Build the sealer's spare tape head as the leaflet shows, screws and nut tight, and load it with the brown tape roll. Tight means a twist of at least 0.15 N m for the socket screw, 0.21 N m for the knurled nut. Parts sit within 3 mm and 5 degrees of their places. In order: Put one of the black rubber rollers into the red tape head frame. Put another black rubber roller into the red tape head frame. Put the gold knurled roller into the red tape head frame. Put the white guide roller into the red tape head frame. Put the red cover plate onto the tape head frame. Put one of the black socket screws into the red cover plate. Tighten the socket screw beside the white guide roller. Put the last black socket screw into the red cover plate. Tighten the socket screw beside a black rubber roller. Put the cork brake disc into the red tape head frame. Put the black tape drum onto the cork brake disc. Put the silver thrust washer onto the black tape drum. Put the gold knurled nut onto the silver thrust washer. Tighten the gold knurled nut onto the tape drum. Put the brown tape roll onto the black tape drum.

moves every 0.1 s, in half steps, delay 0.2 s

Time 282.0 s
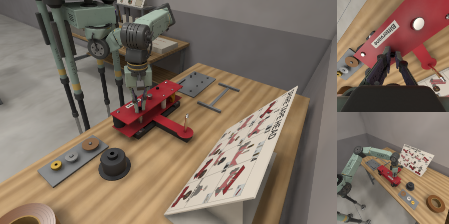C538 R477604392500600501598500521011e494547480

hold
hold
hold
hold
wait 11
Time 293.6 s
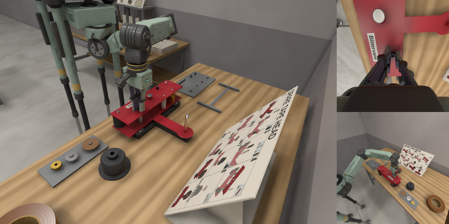C538 R477605392501600500573499432010e498556479

R498500499500578500500
R498500499500578500500
R500500500500580500500
R500500500500578500500
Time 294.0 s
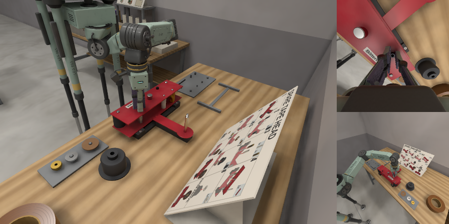C538 R477605392501600500522500402010e500561478

R500500500500580500500
R500500500500578500500
R500500500500580500500
R500500500500580500500
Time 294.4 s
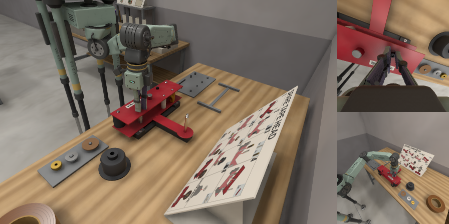C538 R477605392500600499457500410010e501566476

R500498500500578500500
R500500500500578500500
R500500500500578500500
R500500500500566500500
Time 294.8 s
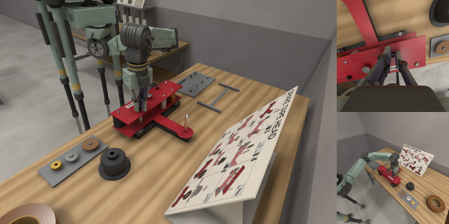C538 R477605392500600499417500444010e501569476

R500498500500536500500
hold
R500498500500502500500
hold
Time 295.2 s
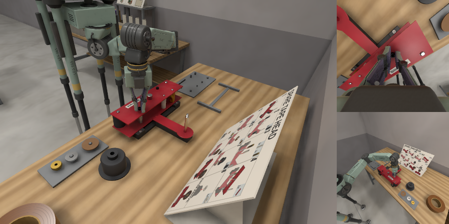C538 R477605392500600499402500479010e502572475

hold
R500498500500500500514
R500498500500500500508
hold
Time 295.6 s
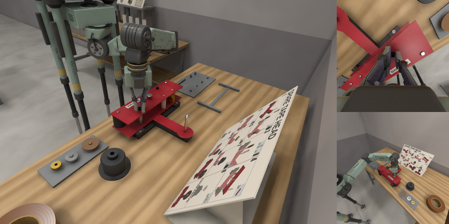C538 R477605392500600500402500479010e502572475

hold
hold
hold
hold
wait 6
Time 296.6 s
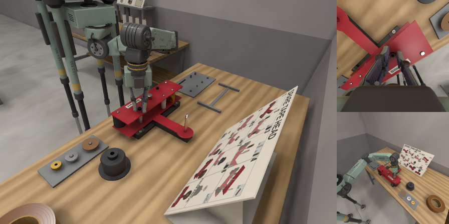C538 R477604392500600500402500479018e502571475

hold
R500500500500500500482
hold
hold
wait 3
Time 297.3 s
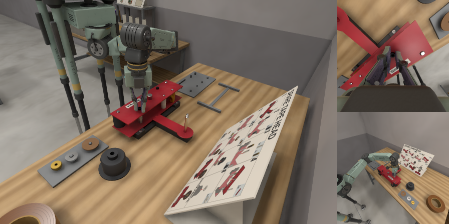C538 R477604392500600500402500479011e502571475

hold
hold
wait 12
R500500500500500500514
R500500500500500500508
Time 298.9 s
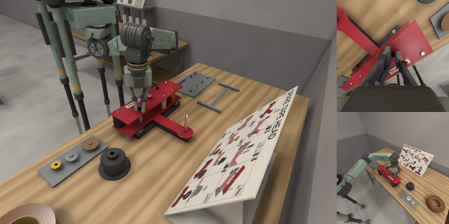C538 R477604392500600500402500479010e502571475

hold
hold
hold
hold
hold
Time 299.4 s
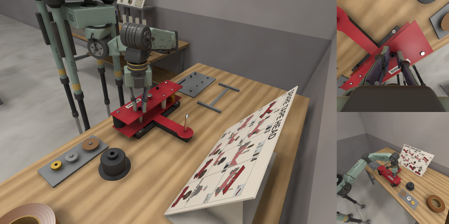C538 R477604392500600500402500479018e502571475

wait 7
R500500500500490500500
R500500500500466500500
R500500500500446500500
R500500500500440500500
R500500500500440500500
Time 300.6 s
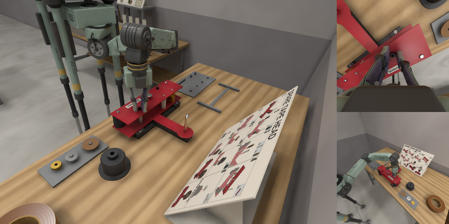C538 R477604392500600499409500457018e502570475

R500500500500440500500
R500500500499440502500
R500500500499438502500
R500500500502440501500
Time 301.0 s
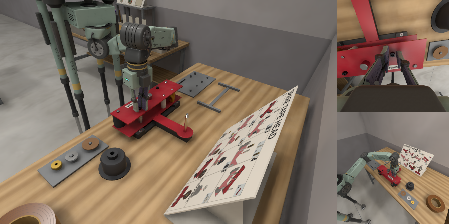C538 R477604392500600499438499422018e501568476

R498500499502440501500
R498500499500440500500
R499500502500438500500
R499500502500438500500
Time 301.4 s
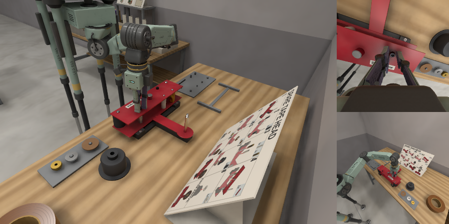C538 R477604392500600500479500402018e501564477

R502500501500440500500
R502500501500440500500
R500500500500440500500
R500500500500438500500
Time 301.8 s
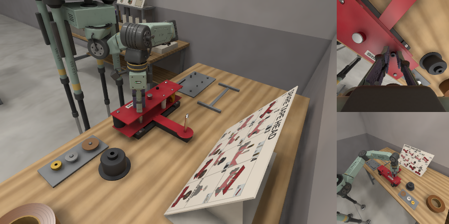C538 R477604392500600500526500403018e500561478

R500500500500438500500
R500500500499440502500
R501500498499440502500
R500500500500438500500
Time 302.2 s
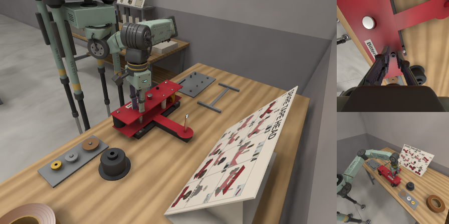C538 R477604392499600500566500425018e499558479

R500500500500440500500
R500500500500440500500
R502500501500440500500
R500500500500438500500
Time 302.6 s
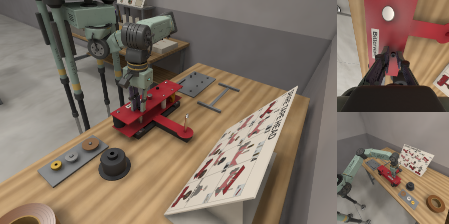C538 R477604392499600499591500458018e498555480

R500500500500438500500
R501500498500440500500
R500500500499450502500
R500500500499472502500
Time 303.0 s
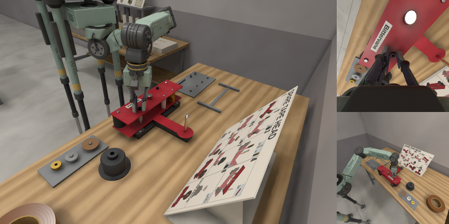C538 R477604392500600499600500503018e496550481

R500500500
hold
hold
hold
hold
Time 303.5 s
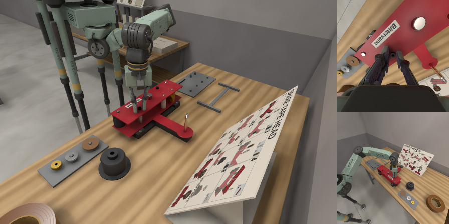C538 R477604392499600499598501521018e495548481

hold
R499500502500500500482
hold
R500500500
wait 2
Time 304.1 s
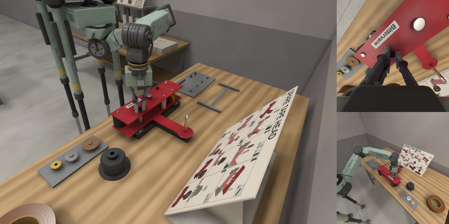C538 R477605392499600499598501521011e495548481

hold
hold
R500498500
hold
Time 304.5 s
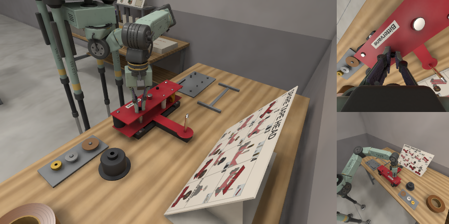C538 R477605392500600499598501521010e495548481

hold
hold
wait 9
R500498500500506500500
R498498499500518500500
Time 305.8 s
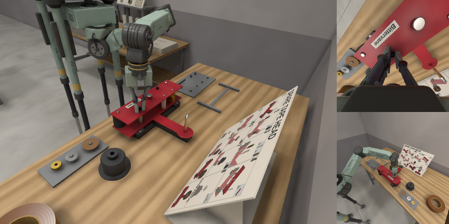C538 R477605392499600499598501521010e495548481

R500498500500526500500
R500498500500530500500
R501498498500530500500
R501498498500530500500
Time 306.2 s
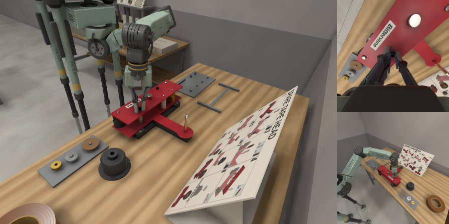C538 R477605392499600499600501504010e496550481

R500498500500532500500
R500498500500532500500
R500498500500530500500
R500498500498530499500
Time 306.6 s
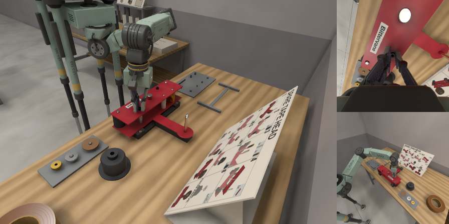C538 R477605392499600500599501483010e497552480

R500498500498530499500
R500498500500530500500
R501498498500530500500
R501498498500530500500
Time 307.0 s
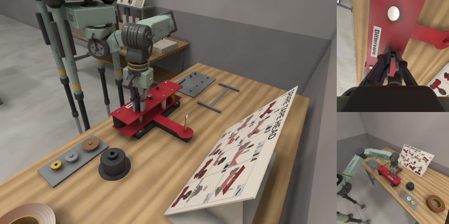C538 R477605392499600499591500458010e498554480

R500498500500530500500
R500498500500530500500
R498498499500532500500
R498498499500532500500
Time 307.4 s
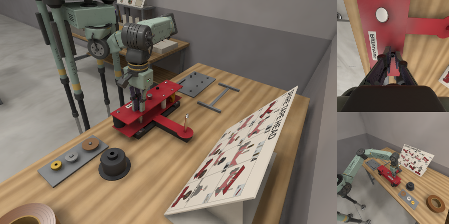C538 R477605392499600500579500439010e498556479

R500498500500526500500
hold
hold
R500498500500502500500
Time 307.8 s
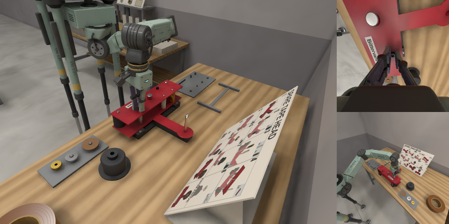C538 R477605392499600500567500426010e499558479

R498498499498526499500
R498500499498554499500
R498500499500568500500
R500500500500574500500
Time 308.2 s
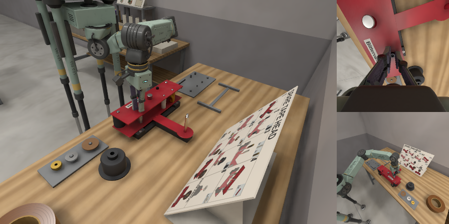C538 R477605392500600499551500414010e499559479

R500500500500574500500
R500500500500574500500
R500500500500572500500
R500500500500574500500
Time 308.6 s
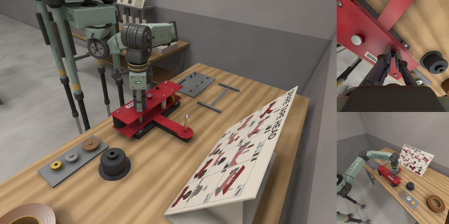C538 R477605392500600500498500400010e500564477

R500500500500574500500
R500500500498574499500
R500500500498574499500
R500500500500572500500
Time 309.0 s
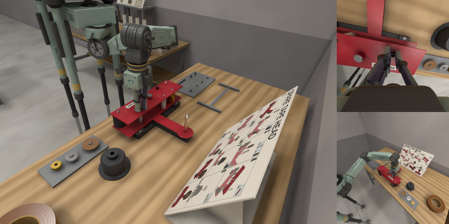C538 R477605392500600500444500417010e501567476

R500500500500574500500
R500500500500574500500
R500500500500572500500
R500500500500548500500
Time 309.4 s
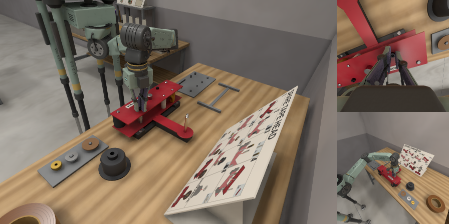C538 R477605392500600500409500459010e502571475

R500500500500520500500
hold
hold
R500500500500500500514
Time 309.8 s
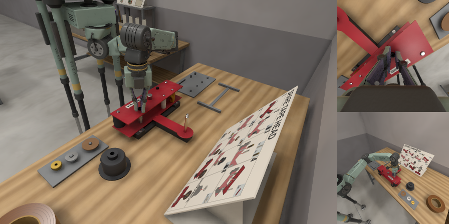C538 R477605392500600500402500479010e502572474

R500500500500500500508
hold
hold
hold
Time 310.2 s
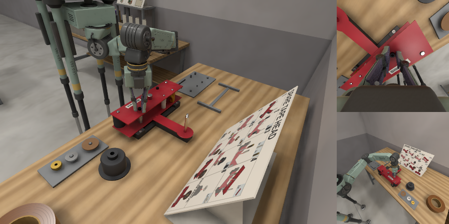C538 R477604392500600500402500480020e502572474

hold
hold
hold
hold
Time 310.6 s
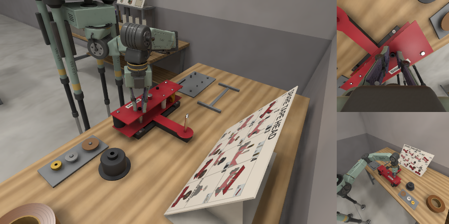C538 R477605392500600500402500479018e502572474

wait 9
R500500500e499490504
hold
hold
hold
R501500498500486500500
